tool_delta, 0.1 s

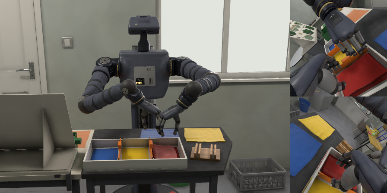R 26 537 1533, 0 100 0, 100 0 1, 43, tips 14 18 124, 21 76 125, 4 76 125, -13 76 122, -28 79 109. L 98 527 1427, 0 100 -1, 100 0 1, 39, tips 15 -20 124, 21 -74 125, 4 -74 126, -12 -75 121, -28 -77 109. Base. Camera 661, 0 25 97, 100 1 0

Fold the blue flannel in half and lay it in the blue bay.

R512489498500500500502t500500500i500502500m500500500r500501500l500500500 L525533498500500502503t500501500i500498500m500499500r500499500l501499500 B500500500
